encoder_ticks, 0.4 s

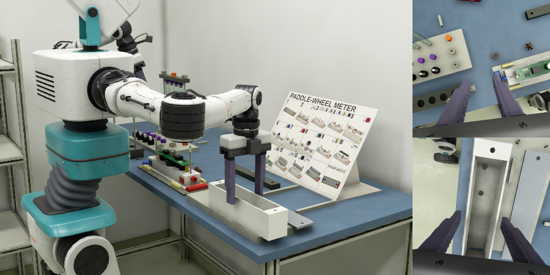R joints 107 96 -109 127 -92 89 -56, 307 -412 86, 0 0 -100, 100 -4 0, 78. L joints 103 72 -72 134 99 -97 53, 373 262 249, 33 -6 -94, -18 -98 0, 44. Torso joints 384. Base. Camera -457 -1385 550, 54 81 -24, 83 -55 -1
3268,3136,807,3489,998,3065,1406,78,3220,2862,1229,3568,3172,941,2649,44,384,0,0,2048

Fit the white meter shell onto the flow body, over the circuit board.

3254,3136,798,3487,983,3046,1405,78,3220,2862,1229,3568,3171,941,2650,44,384,0,0,2048
